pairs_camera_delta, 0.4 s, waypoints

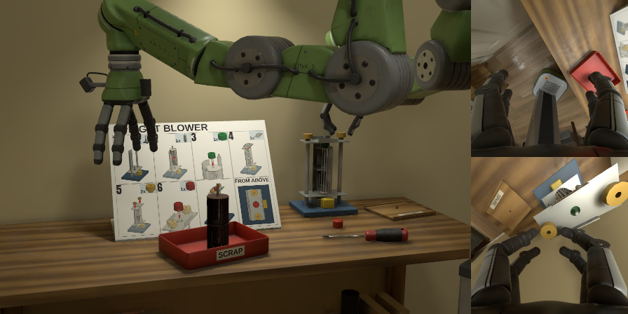R 303 -80 1659, 5 95 31, -96 -5 29, 35, tips 19 -25 146, 18 25 147, -18 25 146, -18 -24 146. L -202 -11 1089, 0 98 18, 30 -17 94, 126, tips 18 74 147, 18 -74 147, -18 -74 147, -18 74 147. Base. Camera 1298, 0 -98 -18

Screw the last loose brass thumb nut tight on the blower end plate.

R: position x=-14 y=+1 z=-2 rotation rx=+0.0 ry=-50.7 rz=-9.1 grip=+1 thumb thumb_x=+0 thumb_y=+0 thumb_z=+0 index index_x=+0 index_y=+0 index_z=+0 middle middle_x=+0 middle_y=+1 middle_z=+1 ring ring_x=+0 ring_y=+0 ring_z=+0 | L: position x=+0 y=+0 z=+0 | base forward=+0 left=+0 turn_left=+0.0
